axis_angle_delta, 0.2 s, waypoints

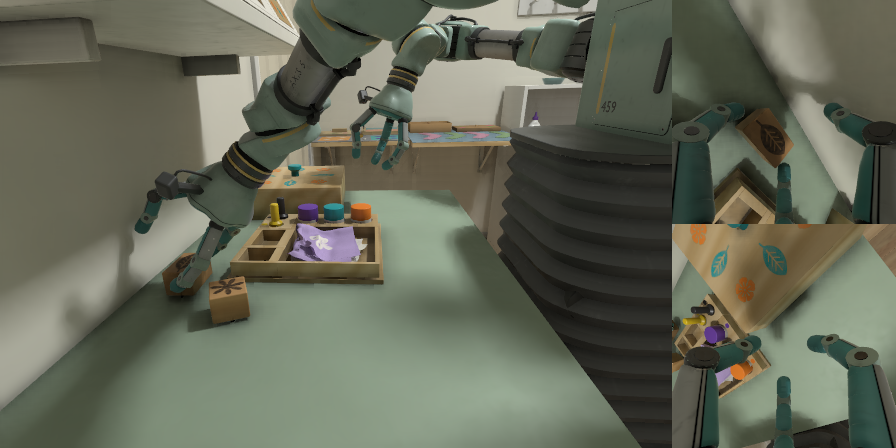R 457 -222 118, 35 13 -93, -87 -31 -38, 60, tips 0 -38 147, 33 19 146, -33 19 146. L 725 124 54, 68 1 -73, 73 1 68, 100, tips 0 58 147, 50 -29 147, -50 -29 147. Base. Camera 455 566 261, 10 -93 -35, -99 -10 -3

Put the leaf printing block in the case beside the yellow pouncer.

right position: 0.0 0.0 0.0; gripper: 6.0; thumb: 0.0 0.0 0.0; index: 0.0 0.0 0.0; middle: 0.0 0.0 0.0
left position: 0.0 0.0 -0.1; rotation: -0.67 0.12 0.73 0.7; gripper: 10.0; thumb: 0.0 0.0 0.0; index: 0.0 0.0 0.0; middle: 0.0 0.0 0.0
base: 0.0 0.0 0.0
